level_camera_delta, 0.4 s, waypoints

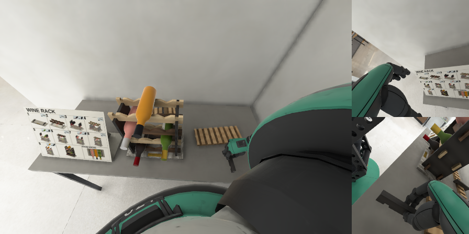R 289 644 263, 0 100 -1, -100 0 4, 8, tips 15 36 124, 24 58 125, 6 59 125, -10 41 57, -21 40 52. L -535 93 192, 0 100 0, 45 0 -89, 96, tips 15 12 123, 21 -106 124, 4 -106 125, -13 -107 122, -28 -104 102. Base. Head -27 50. Camera 719, 0 77 64, 100 0 0

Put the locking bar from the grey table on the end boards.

R466441516500501501492t501510497i499495499m500496498r499501499l500501499 L500500500 B500500500 E501500
